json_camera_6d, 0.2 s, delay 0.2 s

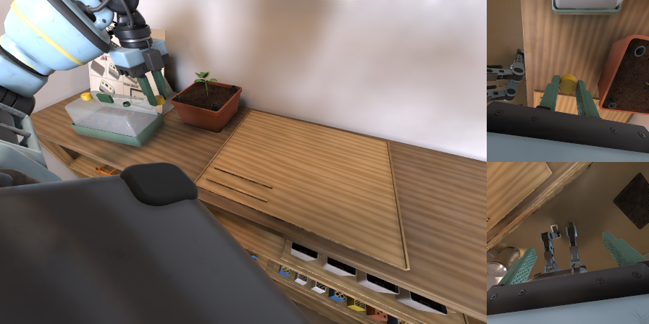R 239 121 78, 0 67 74, 70 53 -48, 110. L -226 -171 466, 0 68 74, 47 -65 60, 28. Base. Head 46 48. Camera 410, 0 -67 -74
{"right": {"position": [0.239, 0.121, 0.078], "rotation": [0.717, -0.515, 0.470, 0.697, 0.529, -0.483], "gripper": 0.110}, "left": {"position": [-0.226, -0.171, 0.466], "rotation": [-0.884, -0.341, 0.319, 0.468, -0.652, 0.597], "gripper": 0.028}, "base": [0.000, 0.000, 0.000], "head": [0.798, 0.831]}

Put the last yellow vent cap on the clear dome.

{"right": {"position": [0.239, 0.121, 0.078], "rotation": [0.717, -0.515, 0.470, 0.697, 0.529, -0.484], "gripper": 0.110}, "left": {"position": [-0.305, -0.202, 0.496], "rotation": [-0.932, -0.263, 0.249, 0.362, -0.686, 0.631], "gripper": 0.000}, "base": [0.000, 0.000, 0.000], "head": [0.798, 0.831]}
